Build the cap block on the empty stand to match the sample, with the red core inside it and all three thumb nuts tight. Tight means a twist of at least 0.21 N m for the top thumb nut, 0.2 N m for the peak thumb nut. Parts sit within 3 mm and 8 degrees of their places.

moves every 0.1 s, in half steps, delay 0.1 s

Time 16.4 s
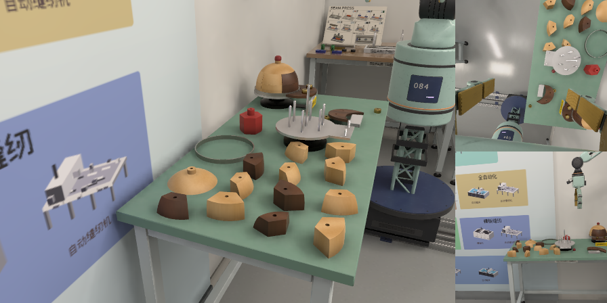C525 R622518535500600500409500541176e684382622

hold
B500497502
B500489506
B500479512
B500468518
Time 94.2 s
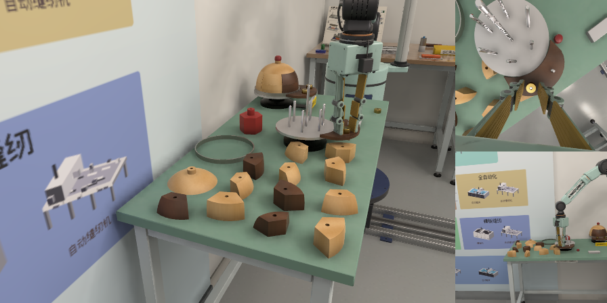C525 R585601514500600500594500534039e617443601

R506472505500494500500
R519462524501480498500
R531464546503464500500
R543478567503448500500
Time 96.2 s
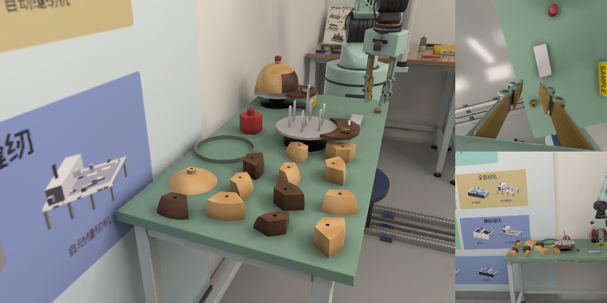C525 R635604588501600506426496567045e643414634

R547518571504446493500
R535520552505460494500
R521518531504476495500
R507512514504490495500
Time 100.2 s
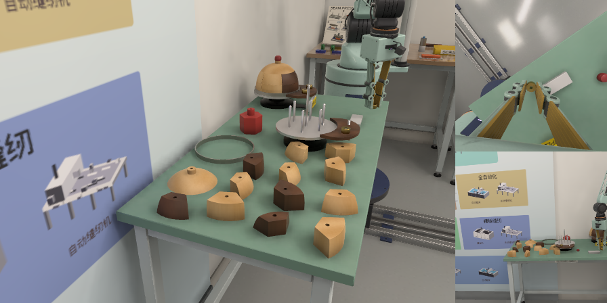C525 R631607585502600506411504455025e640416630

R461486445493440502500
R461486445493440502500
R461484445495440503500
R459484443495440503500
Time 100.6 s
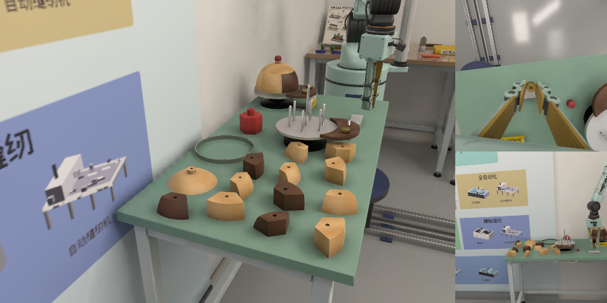C525 R622604572500600503442502419025e636418629

R459484443495440503500
R461486445495440503500
R462486443496440505500
R459486443496440505500
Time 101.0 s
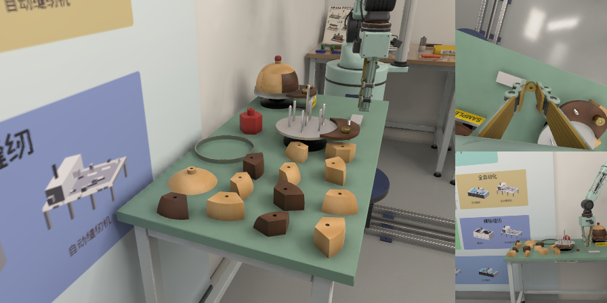C525 R613600560499600500485500401025e633420626

R461486445496440505500
R461484445495440506500
R461484445495440506500
R459486443495440506500
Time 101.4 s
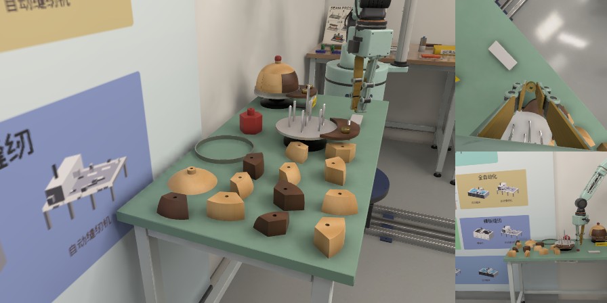C525 R604597547497600497532498405025e629422623

R459488443496440507500
R464490447496444507500
R469496454496450507500
R478504467496466505500
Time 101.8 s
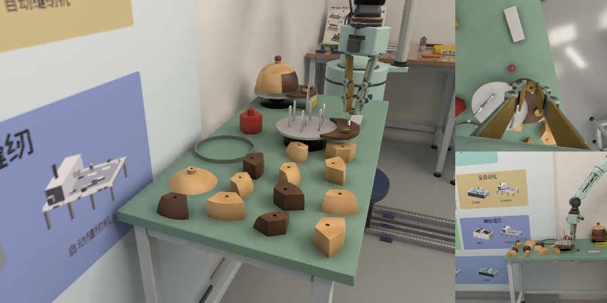C525 R596594535495600494570499429025e626426619

R489510482497482503500
R495506493497492503500
hold
hold
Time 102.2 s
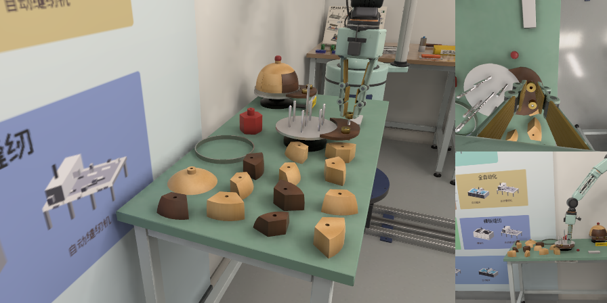C525 R592595530494600492582500443025e624428616

R500500500
R499506502
R500510503
R502510501
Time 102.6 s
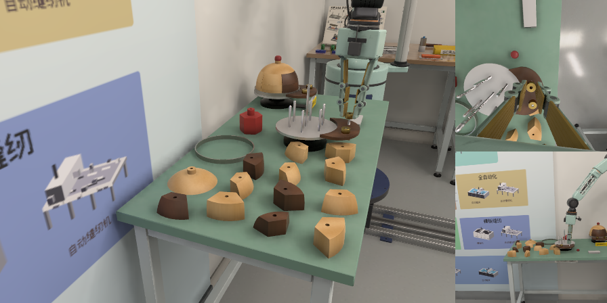C525 R592596530494599492582500443025e624428616

R500508500
R500510500
R500510500
R500510500
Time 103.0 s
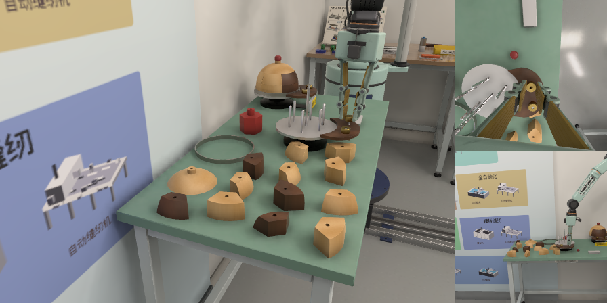C525 R593598530494600492582500443025e624429615

R498512499
R498508499
R500500500
R497500500
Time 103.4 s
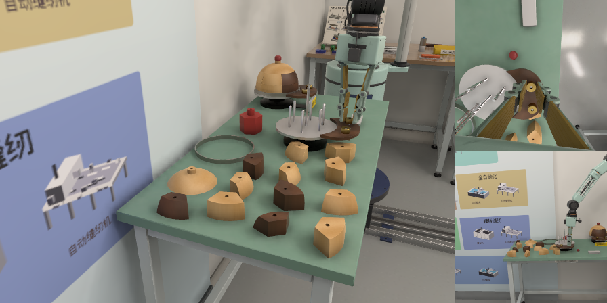C525 R593600530494599492582500443025e624430614

hold
R497500500
hold
hold
R500500500
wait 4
R500500500
hold
hold
hold
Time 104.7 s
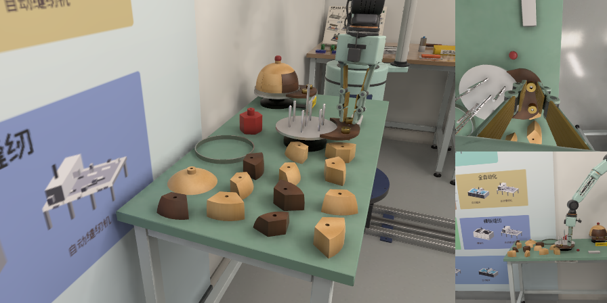C525 R593600530494600492582500443025e624430614

R500500500500500500511
hold
hold
hold
R500500500501500498500
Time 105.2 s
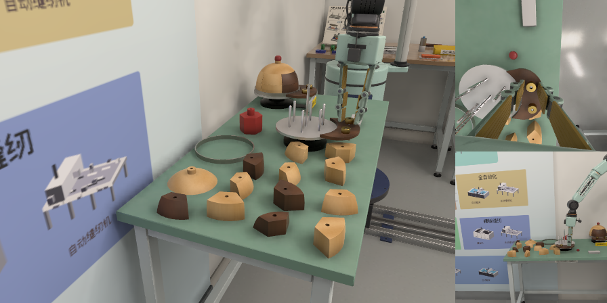C525 R593600530494600492582500443037e624430614

R498502499505496497500
R497502497508494494500
R498502499511494494500
R500502500511496494500
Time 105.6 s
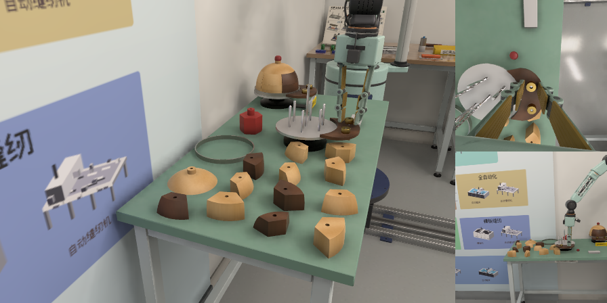C525 R592600530497600496584500445037e622431612

R500502500507498495500
hold
hold
R501502498500500500463
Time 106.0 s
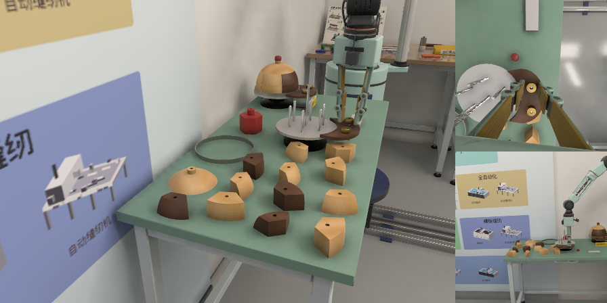C525 R592600530500600500584500446037e621434610

hold
R500500500
hold
hold
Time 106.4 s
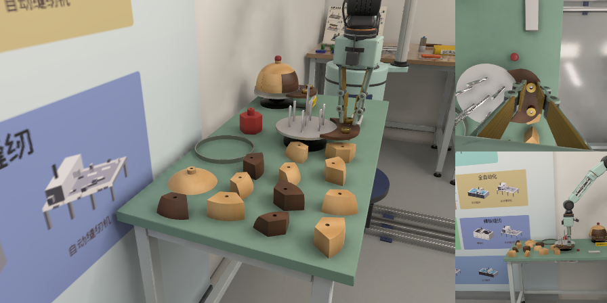C525 R593600530500600500584500447026e621434610

hold
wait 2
R500500500500534500500
R500500500500568500500
R500500500500580500500
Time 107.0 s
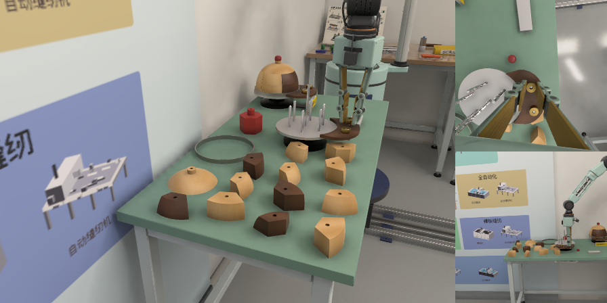C525 R592600530500600500573500432025e621434610

R500500500500580500500
R500500500500578500500
R500500500500578500500
R500500500500580500500
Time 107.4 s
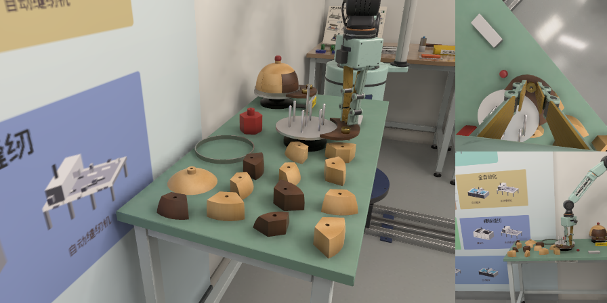C525 R592600530500600500521500402025e621434610

R501498498500580500500
R501498498500578500500
R501498498500578500500
R500498497500580500500
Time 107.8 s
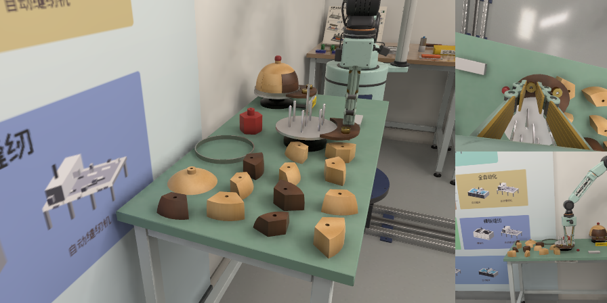C525 R592600530500600500460500408025e621434610

R500498497500580500500
R500498497500580500500
R500498497500578500500
R500498497500578500500
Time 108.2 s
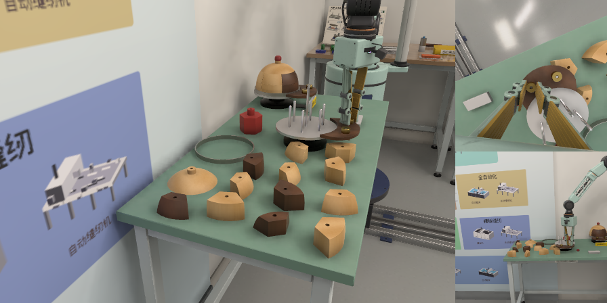C525 R593600530500600501414500449025e621434610

R500498497499580502500
R500498497497580500500
R498498496498578499500
R498498496500580500500
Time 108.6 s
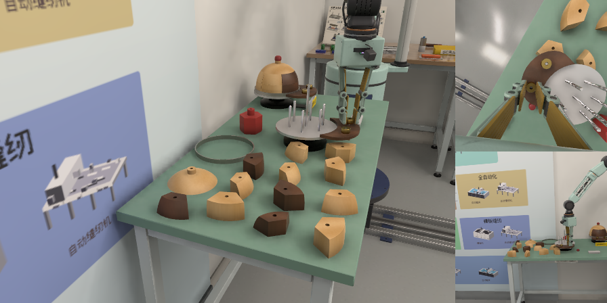C525 R593600530500600500400500508025e621433610

R498498496500580500500
R498498496499578502500
R497498497499578502500
R497498497499580502500
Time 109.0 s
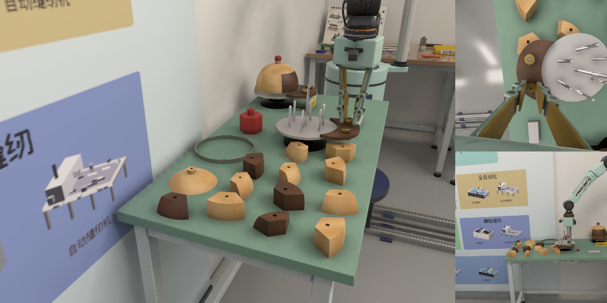C525 R593600530500600501423500564025e621434610

R497498497497580500500
R497498497499580502500
R497498497499578502500
R498498499499578502500
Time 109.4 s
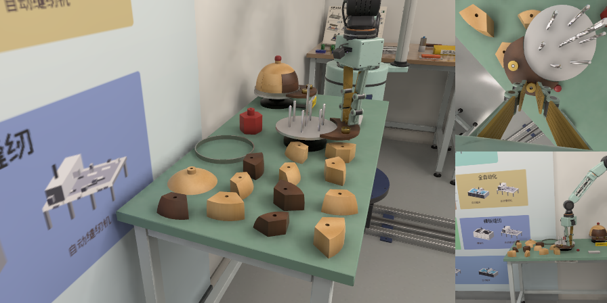C525 R593600530500600500475500597025e621434610

R498498499500580500500
R497498497500580500500
R498498499500578500500
R498498499499578502500
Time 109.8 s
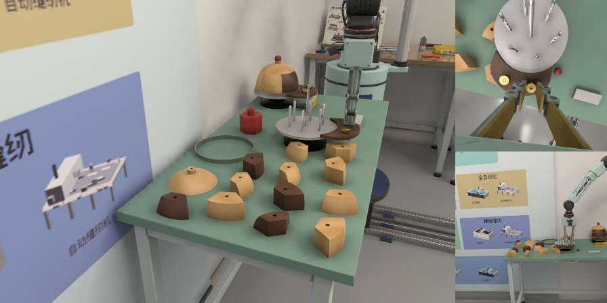C525 R593600530501600500536500593025e621434610

R498498499499580502500
R498498499500580500500
R498498499500578500500
R498498499500578500500
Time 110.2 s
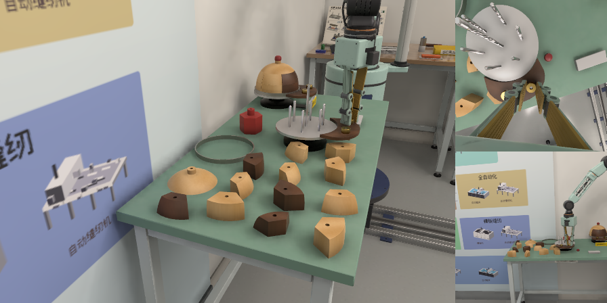C525 R593600530500600500583500556025e621434610

R498498499500580500500
R498498499500580500500
R498498499500570500500
R498498499500538500500
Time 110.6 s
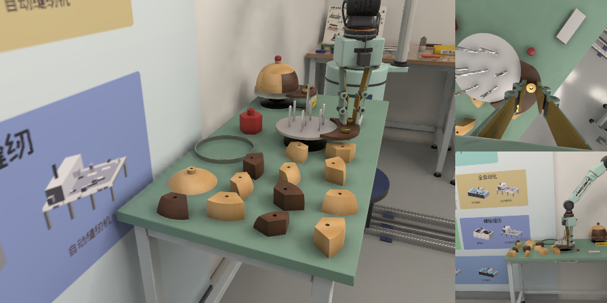C525 R593600530500600500600500498025e621434610

hold
hold
R500500500500500500500
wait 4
R500500500500500500511
hold
hold
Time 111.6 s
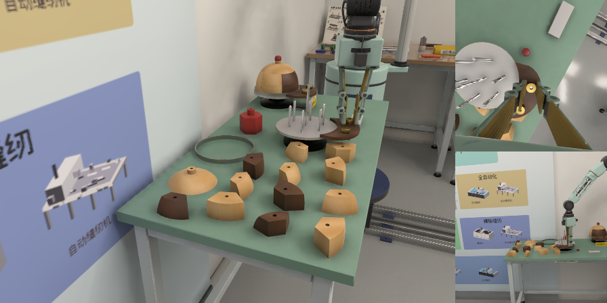C525 R593600530500600500599500487025e621434610

hold
hold
hold
R500500500500492500500
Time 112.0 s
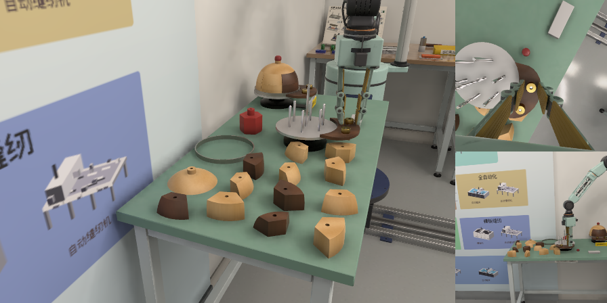C525 R593600530500600500599500487036e621434610

R498500499500482500500
R498500499500464500500
R499500502500440500500
R500500503500426500500
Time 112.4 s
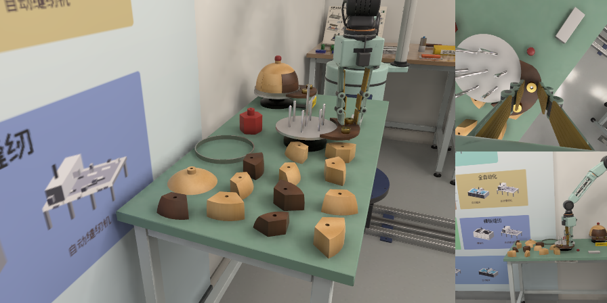C525 R592600530500600500600500509036e621434610

R500500500500422500500
R501500498500422500500
R500500500500422500500
R500500500500422500500
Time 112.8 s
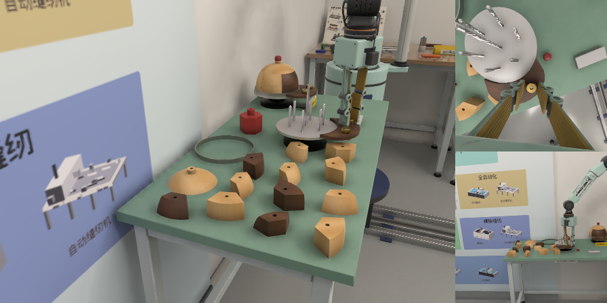C525 R593600530500600500577500564036e621434610

R500500500500422500500
R500500500500422500500
R500500500500422500500
R498500499500424500500
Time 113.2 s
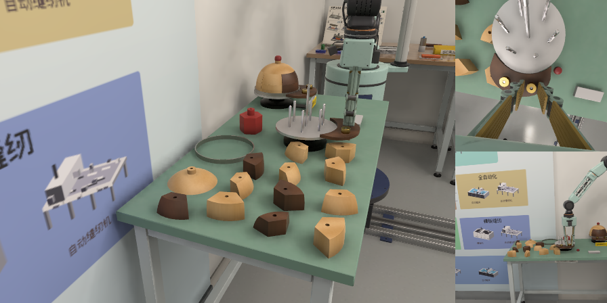C525 R593600530500600500526500596036e621434610

R500500500500422500500
R500500500500422500500
R500498500500422500500
R500498500500422500500
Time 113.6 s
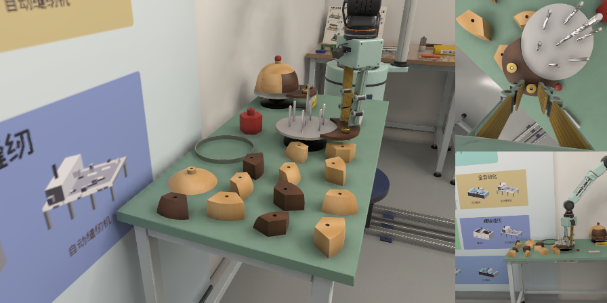C525 R593600530500600500467500594036e621434610

R500500500500422500500
R500502500500422500500
R500500500500422500500
R500500500500424500500
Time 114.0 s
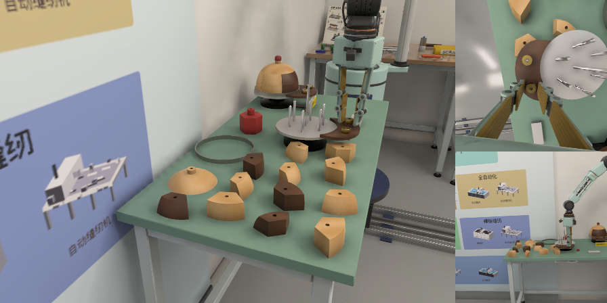C525 R593600530500600500419500558036e621433610

R500500500500422500500
R500500500500422500500
R500498500500424500500
R500500500500422500500
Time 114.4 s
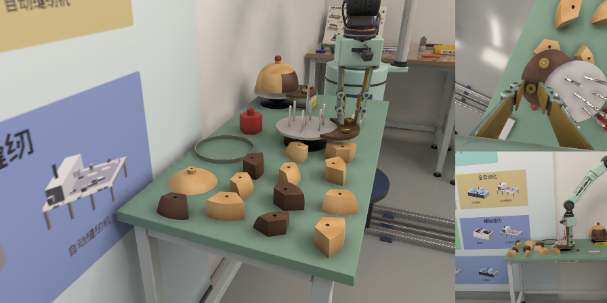C525 R593600530500600500400500502036e621433610

R500500500500422500500
R500500500500422500500
R500500500500422500500
R500500500500424500500
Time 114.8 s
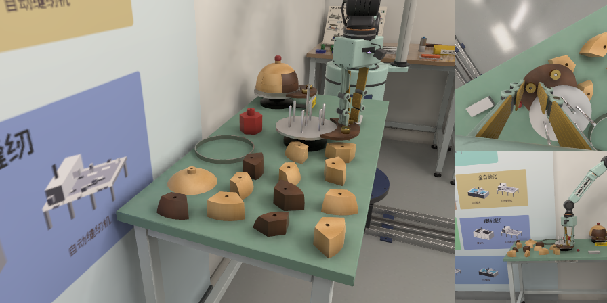C525 R593600530500600500417500444036e621433610

R500500500500424500500
R500500500500422500500
R500500500500422500500
R500500500500422500500
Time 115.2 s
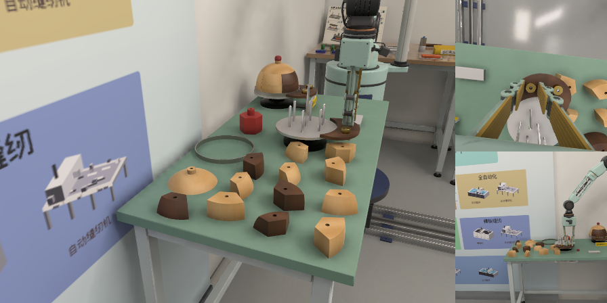C525 R593600530500600500464500407036e621434610

R500500500500422500500
R500500500500422500500
R500500500500422500500
R500500500500424500500
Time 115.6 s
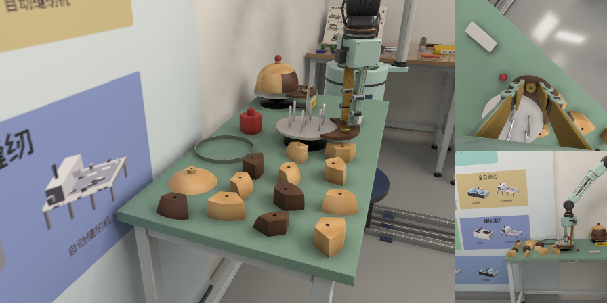C525 R592600530500600500524500403036e621434610

R500500500500424500500
R500500500500422500500
R500500500500424500500
R500500500500446500500
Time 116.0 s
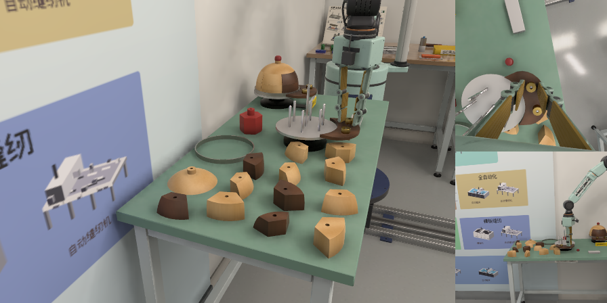C525 R592600530500600500574500433036e621434610

R500500500500478500500
hold
R500500500500502500463
hold
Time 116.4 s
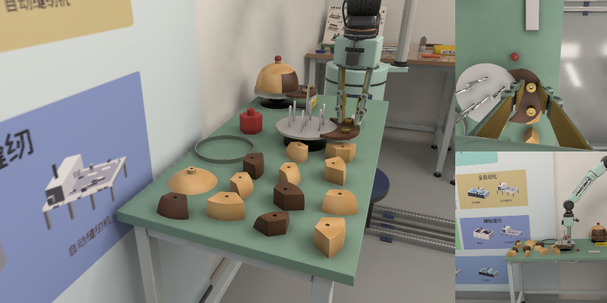C525 R593600530500600500585500447036e621434610

hold
hold
hold
hold
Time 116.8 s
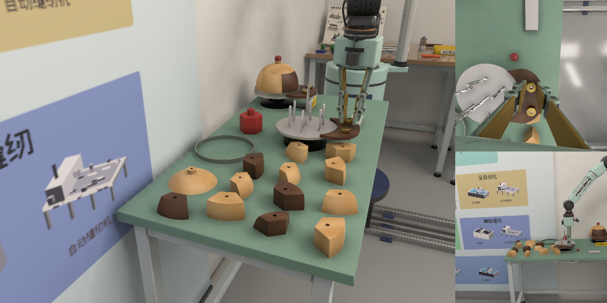C525 R593600530500600500584500446026e621434610

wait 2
R500500500500534500500
R500500500500568500500
R500500500500578500500
R500500500500580500500
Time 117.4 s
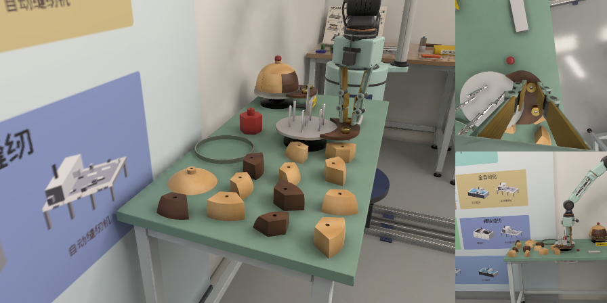C525 R592600530500600500568500427025e621434610

R500500500500580500500
R500500500500580500500
R500500500500580500500
R501500498500578500500
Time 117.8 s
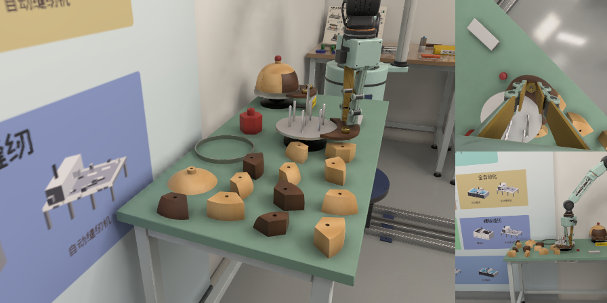C525 R592600530500600500512500401025e621434610

R501500498500578500500
R501500498500580500500
R500500497500580500500
R500500497500580500500
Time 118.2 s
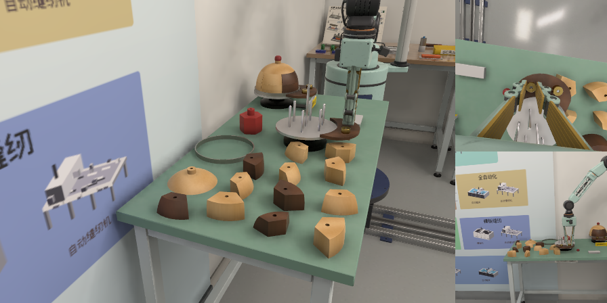C525 R592600530500600500453500412025e621434610

R500500497500580500500
R500500497500580500500
R500500497499578502500
R500500497499578502500
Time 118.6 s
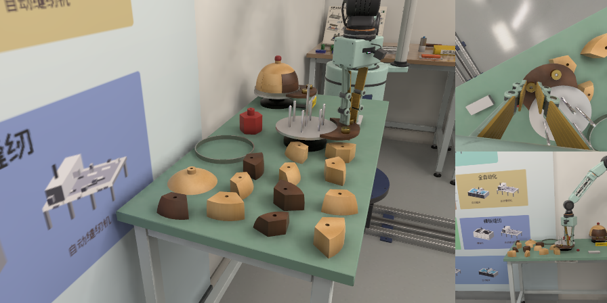C525 R593600530500600501410500456025e621434610

R498500496500580500500
R498500496500580500500
R498500496499578502500
R498500496497578500500
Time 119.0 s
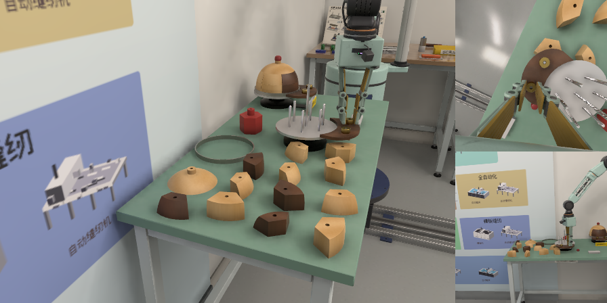C525 R593600530500600501401500516025e621434610

R498500496497580500500
R497500497499580502500
R497500497499580502500
R497500497500578500500
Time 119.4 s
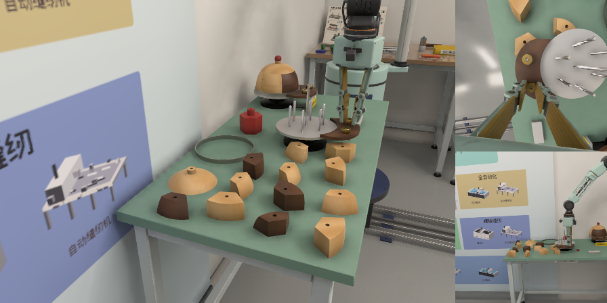C525 R593600530500600500429500570025e621434610

R497500497500578500500
R497500497499580502500
R497500497499580502500
R497500497499580502500
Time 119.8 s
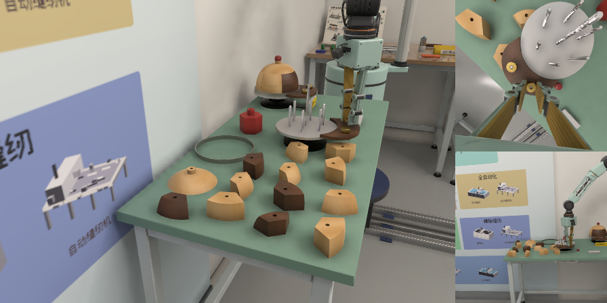C525 R593600530500600500482500598025e621434610

R496500499500580500500
R496500499500578500500
R496498499500578500500
R497498500500578503500
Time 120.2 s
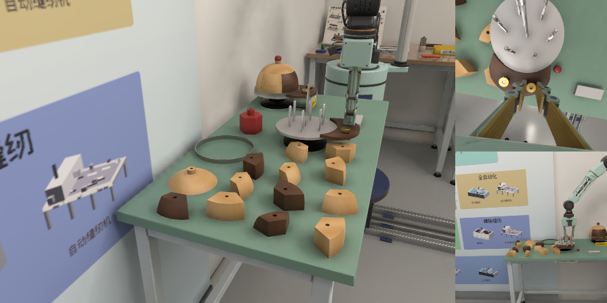C525 R593600530501600500543500590025e620434610

R497498500500578503500
R497498500500580500500
R497498500500580500500
R497498500500578500500
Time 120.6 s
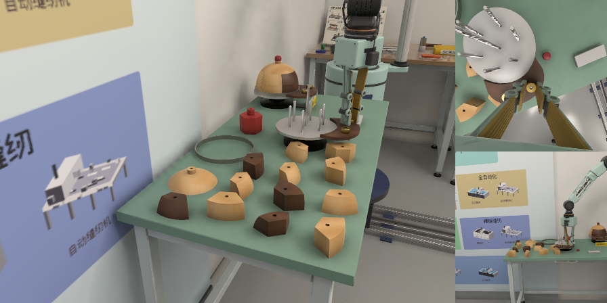C525 R593600530500600500587500549025e621434610

R497498500502578501500
R497498500500570500500
R497498500500538500500
hold
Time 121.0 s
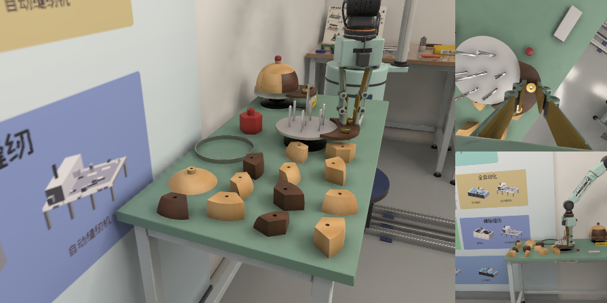C525 R593601530500600500600500493025e620434610

hold
R499498502499500502511
hold
hold
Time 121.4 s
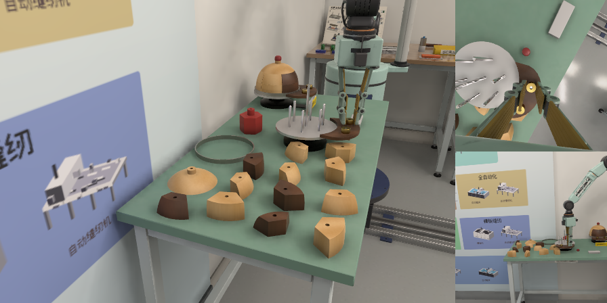C525 R593601530500600500599500488025e621434610

hold
hold
R501502498502492501500
R501502498500480500500
